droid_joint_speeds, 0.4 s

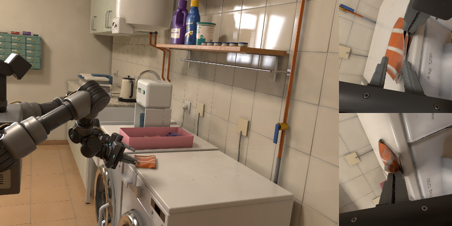R joints 122 -15 -129 114 -79 -45 142, 600 -15 873, 93 5 -36, -36 9 -93, 2. L joints 101 37 -114 122 -4 -46 -152, 610 66 882, 78 -55 -31, -36 1 -93, 28. Torso joints 525. Base. Camera 168 -1402 1375, 38 91 -18, 92 -38 8

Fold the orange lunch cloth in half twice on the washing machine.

[0.00, 0.00, 0.00, 0.00, 0.00, 0.00, 0.00, 1.00, 0.11, -0.09, -0.03, 0.10, -0.32, -0.27, 0.39, 0.72, 0.001, 0.000, 0.000, 0.000]
